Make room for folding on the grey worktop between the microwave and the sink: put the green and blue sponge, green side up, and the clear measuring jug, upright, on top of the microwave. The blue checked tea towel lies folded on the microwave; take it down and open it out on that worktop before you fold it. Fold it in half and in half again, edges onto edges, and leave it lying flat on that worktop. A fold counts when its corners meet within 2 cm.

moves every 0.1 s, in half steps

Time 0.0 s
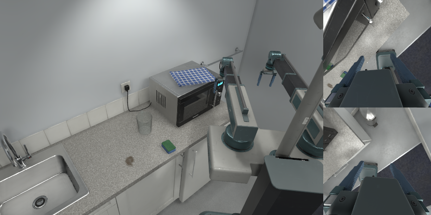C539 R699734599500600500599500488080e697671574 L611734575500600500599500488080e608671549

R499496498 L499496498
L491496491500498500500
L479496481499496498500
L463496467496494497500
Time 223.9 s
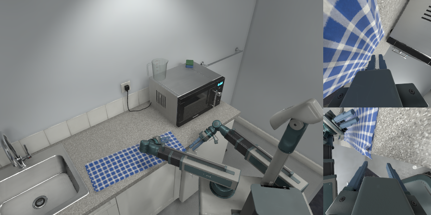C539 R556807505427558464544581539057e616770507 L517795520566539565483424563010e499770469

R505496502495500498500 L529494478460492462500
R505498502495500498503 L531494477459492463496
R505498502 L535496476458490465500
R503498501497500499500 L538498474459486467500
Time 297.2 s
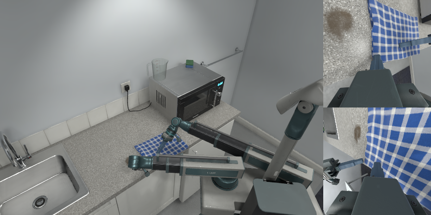C539 R496797487449574457559567545000e550750501 L481800469525580555571446545000e491750432

L506502495
hold
R502496499
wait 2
L502500499496500502500
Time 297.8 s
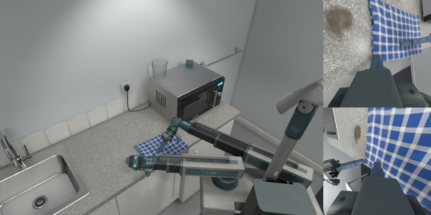C539 R496797487449574457559567545000e550750501 L481801468524580554572447546000e492750433

L502504499495500503500
L503504501495500503500
L503504501495500503500
L502504499493500504500
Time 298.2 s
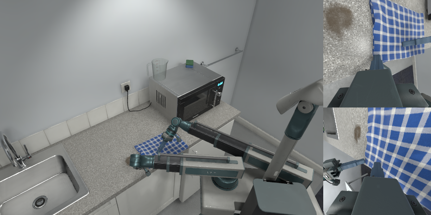C539 R496797487449574457559567545000e550750501 L481802468523583551573450548000e493750434

L504504498493500504500
L504504498495500503500
L502504499495500503500
L502496499500500500500
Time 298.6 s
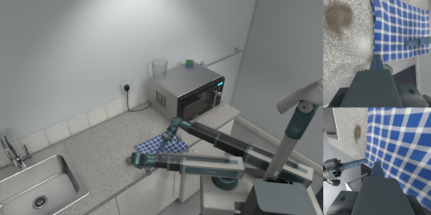C539 R496797486449574457559567545000e550750501 L482804468521586547574454550000e494750436

hold
hold
hold
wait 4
L504496500
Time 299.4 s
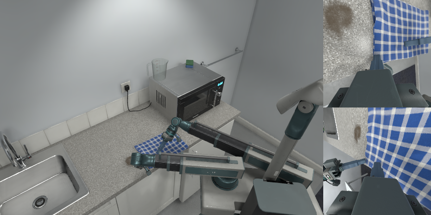C539 R496797486449574457559567545000e550750501 L482803468522585548573453549000e494750436

L509496500
L511496499
L508496498
L508496498
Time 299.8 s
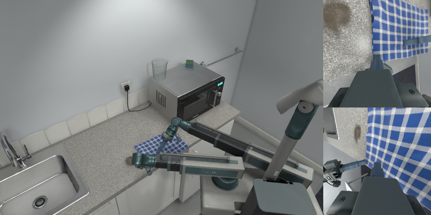C539 R496797486449574457559567545000e550750501 L483803468522585548573453549000e495750436

L509496500
L508496498
hold
hold
hold
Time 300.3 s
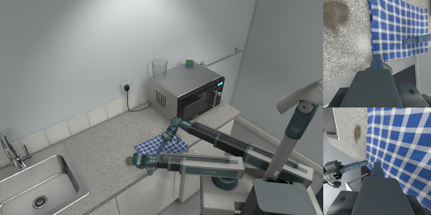C539 R496797487449574457559567545000e550750501 L484803468522585548573453549000e496750435

L503492501504500498500
L502486499507500496500
R503496501 L502480499512500496500
R503496505501500502500 L498476501515500495500
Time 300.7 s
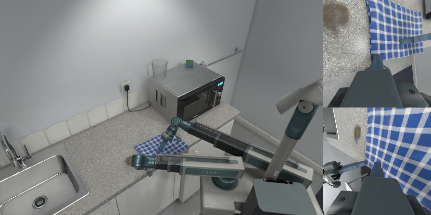C539 R496797487449574457559567545000e550750501 L484801468523582552572449547000e495750433

R503496519505502504500 L493478508512500494500
R506496533510504506500 L487482514508502494500
R508496546513506509500 L481486521506502495500
R508494555514508511500 L481488523504500495500
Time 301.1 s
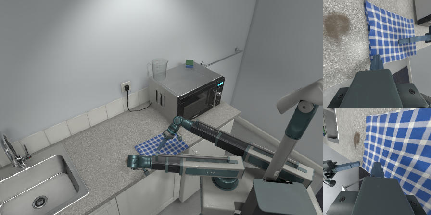C539 R497796495443574464557567548000e553750503 L480798472528576558570442542000e489750433

R507494548512506510500 L484492522503500496500
R506494533508504507500 L488492515
R504494516505502504500
hold
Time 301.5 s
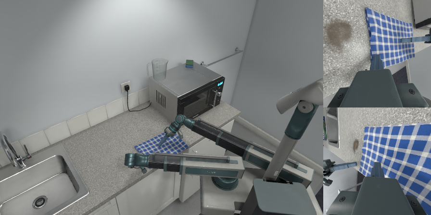C539 R498796501439573469555567550000e557750506 L478797474529575559569441542000e485750435

L502496499500500500500
hold
R501498502 L502496504
R505500518504502500500 L497496520499502498500
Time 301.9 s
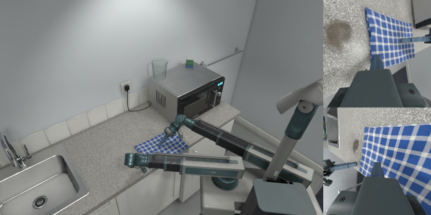C539 R498796502439573470555566550000e557750506 L478797475529575559569441541000e485750436

R509500536508504503500 L491496540498502496500
R512500554513504503500 L486496561496502493500
R515500569515506503500 L483496576495504491500
R514500576515508503500 L479496582495504491500
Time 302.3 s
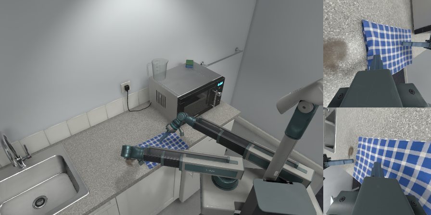C539 R500797513437574478556563554000e560750511 L474797487534575556567439542000e478750448

R515500573517506503500 L479496582496502493500
R514504567517506498500 L484500582493502495500
R512510559517506494500 L487506581490504498500
R508514547515504490500 L490512568487504502500
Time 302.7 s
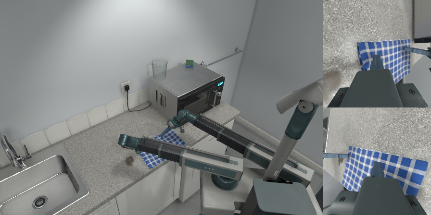C539 R502799529438578492560554559000e561750518 L470799508539578549566439544000e470750466

R507514532512504489500 L494514550487502505500
R504512516508504489500 L498512528489500505500
R502510504503502489500 L500508509492500506500
R502508499502500490500 L502506499494500505500
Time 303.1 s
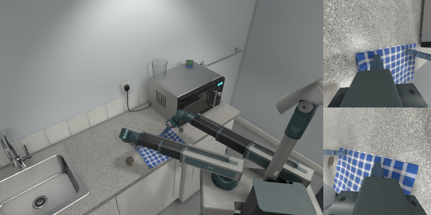C539 R503802533444583497565546561000e558750519 L469802513536583543568445548000e470750477

R501506497501500493500 L502504499494500505500
R499502498500500496500 L500502500
R498500501 L498498501
R492498506 L492496506
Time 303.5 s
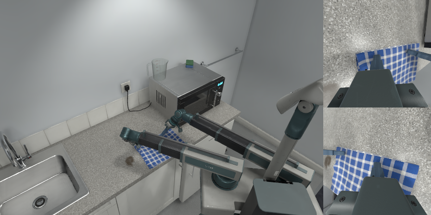C539 R502803533447585497566543561000e556750519 L469803514534585540569448550000e471750478

R486498512 L486496512
R480498514 L480496514
R480496514 L480496514
R479496515 L480496514
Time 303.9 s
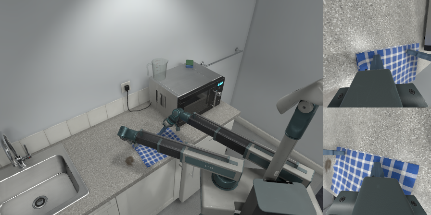C539 R498803536447585497566544561000e552750522 L464803517535585541569448550000e467750481

R479496515 L480496514
R483496511 L484496513
R488496508 L488496508
hold
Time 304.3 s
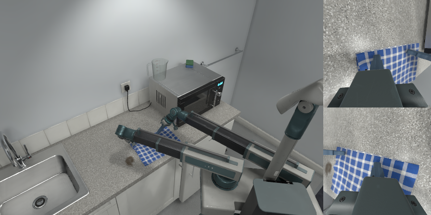C539 R494803539447585497566544561000e548750525 L461803519535585541569448550000e463750484

R498496501 L498496501
hold
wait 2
R502492499504500503500 L502492499502500499500
R502488499507502505500 L502488499505500497500
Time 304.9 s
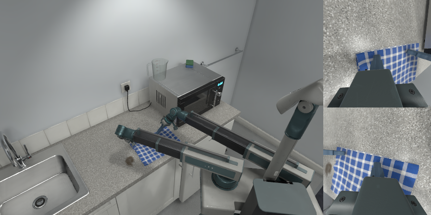C539 R494803539447584497566544561000e548750525 L460803519535584541569448550000e462750484

R504482495510504511500 L503480496508500494500
R507476492512504514500 L502476490512500492500
R520476481510502515500 L502476474514498493500
R532478466507502514500 L502476456515498495500
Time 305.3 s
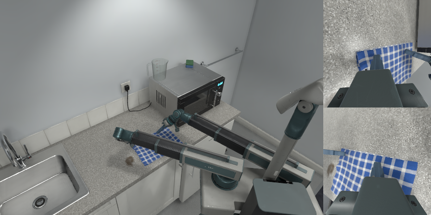C539 R496799537439579505563545563000e554750518 L460800517539579548566440545000e460750478

R545478452502500513500 L504476437516498496500
R552482444498498510500 L505478426515496499500
R557486444495498507500 L508480424514496502500
R559488448489496505500 L510484427511496503500
